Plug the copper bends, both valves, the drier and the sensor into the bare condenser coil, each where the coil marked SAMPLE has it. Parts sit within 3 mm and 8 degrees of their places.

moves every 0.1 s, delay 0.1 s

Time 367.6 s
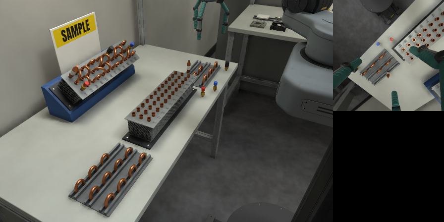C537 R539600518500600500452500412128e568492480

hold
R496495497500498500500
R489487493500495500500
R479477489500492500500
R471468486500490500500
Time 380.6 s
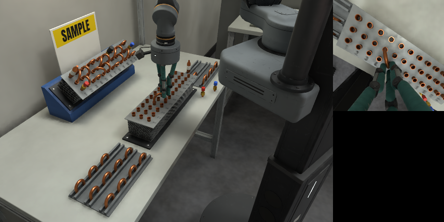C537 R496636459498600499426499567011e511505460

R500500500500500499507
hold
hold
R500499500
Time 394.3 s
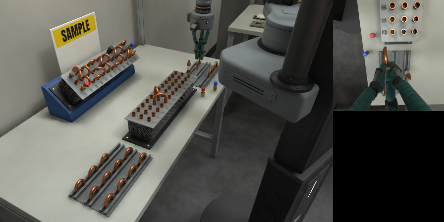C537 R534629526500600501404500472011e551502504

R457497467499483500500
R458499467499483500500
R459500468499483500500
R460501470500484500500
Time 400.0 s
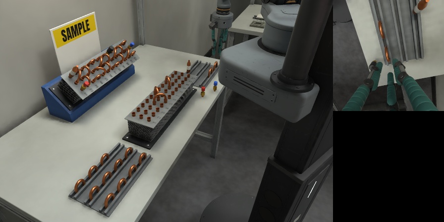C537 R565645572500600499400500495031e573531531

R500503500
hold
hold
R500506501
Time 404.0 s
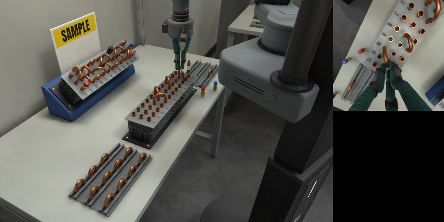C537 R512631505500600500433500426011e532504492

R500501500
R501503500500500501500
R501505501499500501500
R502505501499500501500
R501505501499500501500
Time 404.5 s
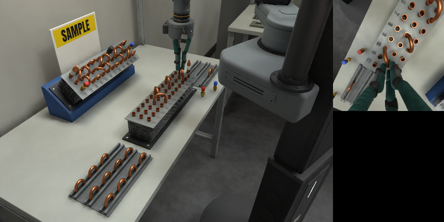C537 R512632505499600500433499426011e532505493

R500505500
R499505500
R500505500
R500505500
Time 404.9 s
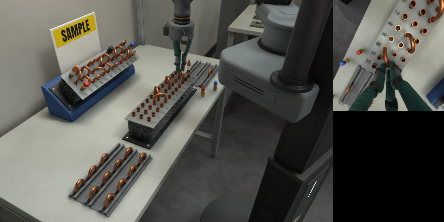C537 R512635505498600498433498426011e532506494

R500503500
hold
hold
R500500500500500500514
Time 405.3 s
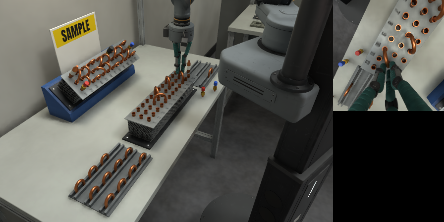C537 R512636505499600498433498426011e531507495

R500500500500500500507
hold
hold
R500499500
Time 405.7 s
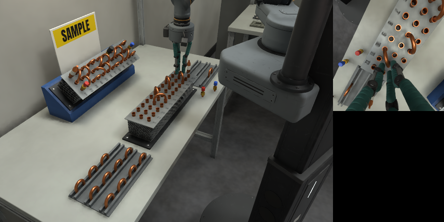C537 R512636505499600498433498426019e531507495

R501493500
R501486499
R497480495500501500500
R493478488500503500500
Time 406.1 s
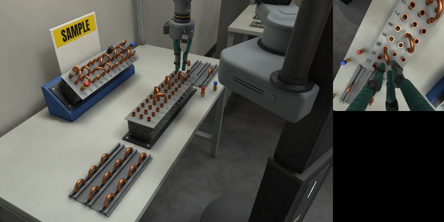C537 R512633505498600499433498426019e533505494

R486484474500506499500
R480494463500509499512
R477499455500511499500
R477499453500511500500
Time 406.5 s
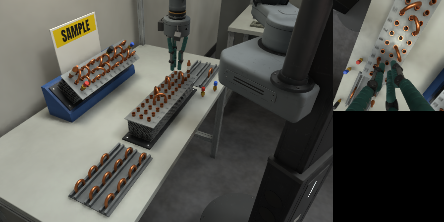C537 R506627493499600499425499434020e530499485

R477499451500512500500
R477499451499512500500
R476499451499512499500
R475499453500512499500
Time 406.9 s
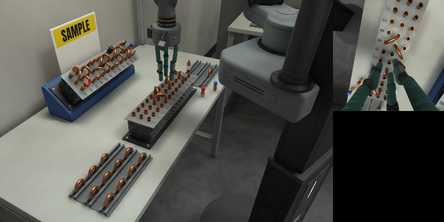C537 R496626471499600499415499448031e521498470

R475500451500512500500
R476501451499512500500
R476500450499512500500
R476500452500512500500e488507467
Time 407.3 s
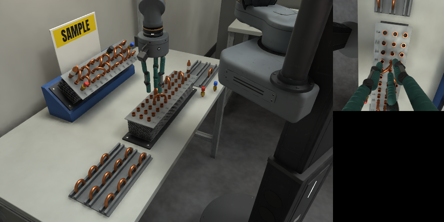C537 R486626449500600500407500464031e512498454

R475501452500512500500e486509467
R475503451500511500500
R475512454500510501500
R477524457500510501500
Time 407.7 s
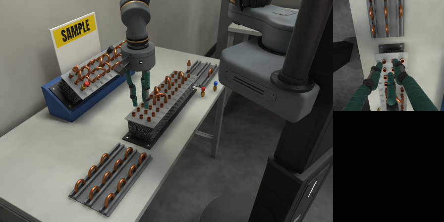C537 R476627428500600500402500481031e505502439

R482533464499509500500
R486538469499507501500
R491536478500505501500
R495530487
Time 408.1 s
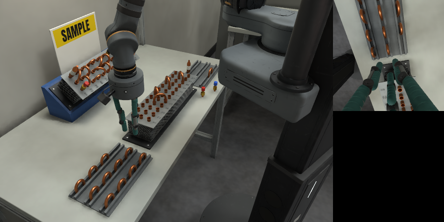C537 R469642412501600501400501494031e495514425

R497522494499501501500
R499513499
R499505501
R500501500
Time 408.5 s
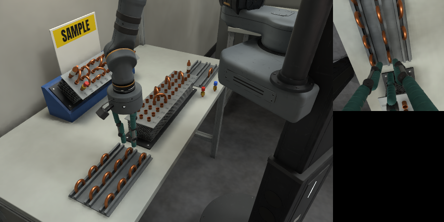C537 R468650410501600500400501495031e491523420

hold
hold
R499501502
R498503503500499501500
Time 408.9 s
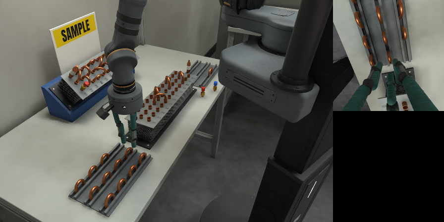C537 R468650409500600500400500495031e491523421

R498504503
R499506503500499500500
R499509502
R500513500
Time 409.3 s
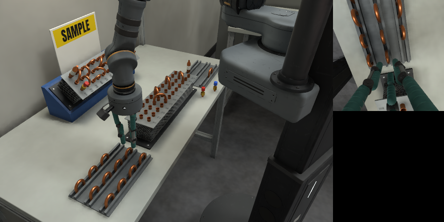C537 R468652411500600500400500494031e491525421

R500514500
R500513500
R500509501
R499504501500500500469
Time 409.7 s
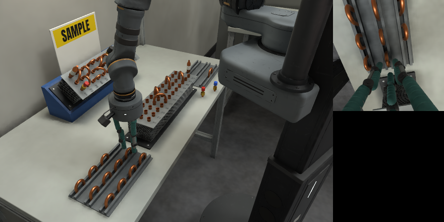C537 R468658411500600500400500494031e489530421

R500502500
hold
hold
hold
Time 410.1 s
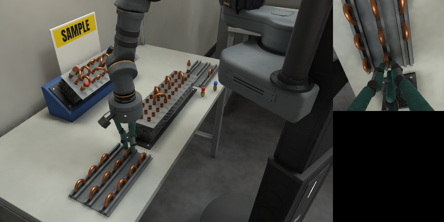C537 R468659411500600500400500494014e488531420

hold
hold
hold
hold
R500491501
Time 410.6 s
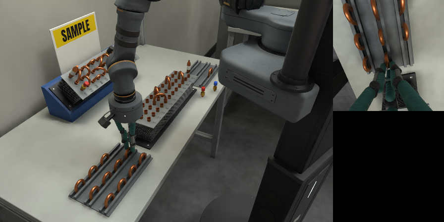C537 R468659411500600500400500494012e489531420

R500481502
R502469505
R504459511
R509456521
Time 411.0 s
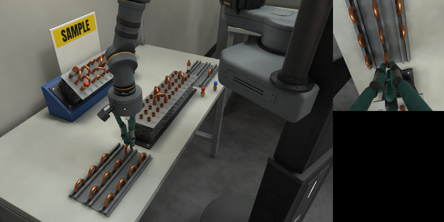C537 R468651412499600500400499494012e491524422

R514458530
R517461535
R518464536
R519470539
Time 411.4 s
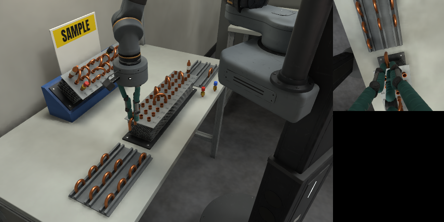C537 R472633424499600500400499494012e500507433

R520477543
R521488547
R521497549
R520500549
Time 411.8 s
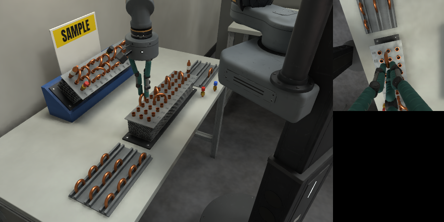C537 R480622442499600500400499494012e510497448

R520499549
R522499549501501500500
R523500549
R523500551
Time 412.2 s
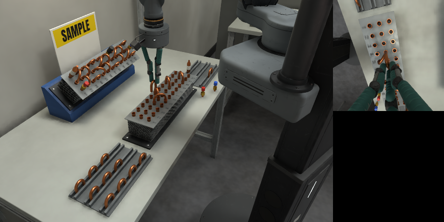C537 R489622464500600500400500494012e516496462

R523500553
R522499552
R520499551
R518500551
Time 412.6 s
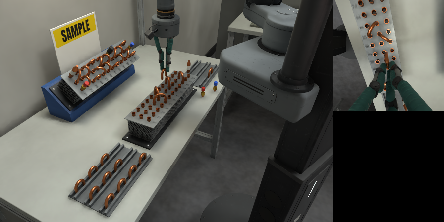C537 R498622487500600500400500494012e525496478

R517501550
R517505546500501500500
R517510541
R513518528501500500500
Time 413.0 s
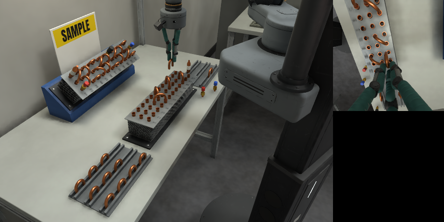C537 R505623508500600499400500495012e532499492

R507524516
R502520507
R499512501
hold
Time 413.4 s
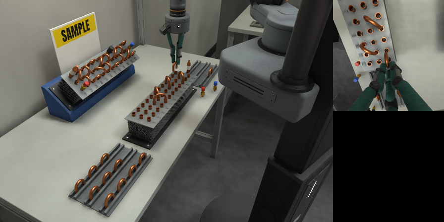C537 R509632517500600500400500495012e531506499

hold
hold
hold
R500501500
R500502499
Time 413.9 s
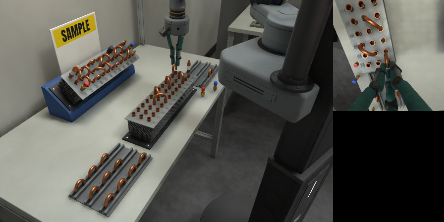C537 R509633517500600500400500495012e531507499

R500504498499500501500
R500505497
R500505499
R499505500
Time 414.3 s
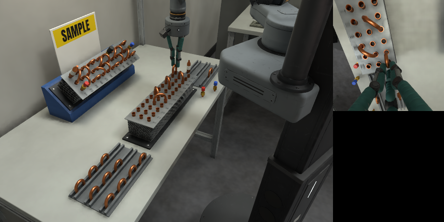C537 R509634516499600499400499495012e531508500

R499505500
R499506500
R500506500
hold
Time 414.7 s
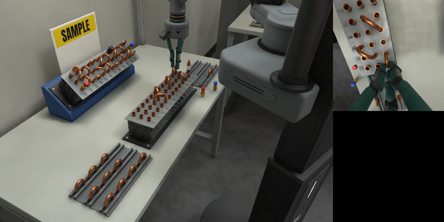C537 R508637516499600499400499495012e529510500

hold
hold
R500500499500500500514
R500500500500500500507
R500500500
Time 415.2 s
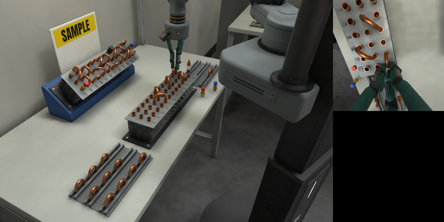C537 R508637516499600499400499495012e529510501

hold
R500497500
R500489500
R500483497
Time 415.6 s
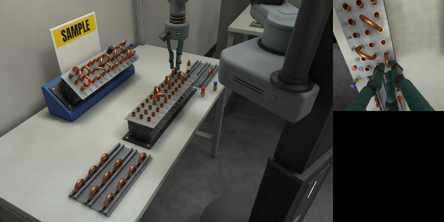C537 R508637516499600499400499495019e529510501

R498480490e508485487
R494483479
R491490466
R487496455500500500512
